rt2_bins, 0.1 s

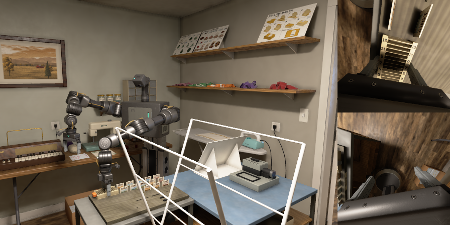R 580 -255 1026, 0 0 -100, 0 -100 0, 110. L 651 87 842, 0 -1 -100, 51 86 -1, 73. Base. Camera 1711 1011 1502, -89 -43 -14, -43 90 0

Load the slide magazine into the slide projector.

0 128 128 131 128 128 128 0 128 128 130 128 128 128 103 128 128 128
